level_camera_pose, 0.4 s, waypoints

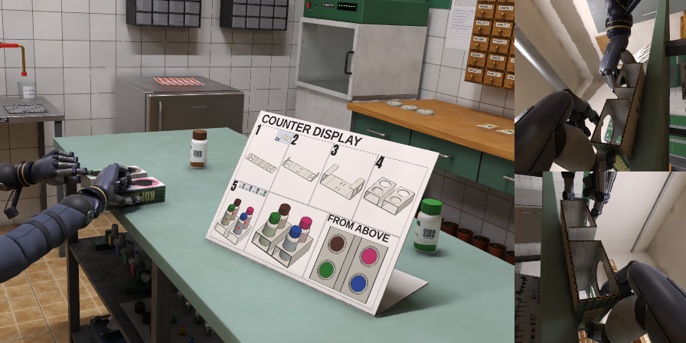R -267 473 1360, 67 33 66, -42 -57 71, 20, tips 15 23 124, 15 71 125, 6 43 74, -10 40 66, -21 39 59. L -405 475 1455, 95 13 29, -31 61 73, 23, tips 13 -20 124, 14 -73 126, 6 -44 72, -10 -40 65, -21 -39 58. Base. Camera 510, 2 29 96, 100 -6 0
R433618590567533566458443571020t500500500i500500500m500500500r500500500l500500500 L399619614595513529469561573023t500500500i500500500m500500500r500500500l500500500 B500500500

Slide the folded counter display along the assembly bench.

R433619590567534566458444572017t500501500i502495499m500500499l500500499 L399616614595514529469561573019t502499500i501503500r500500501
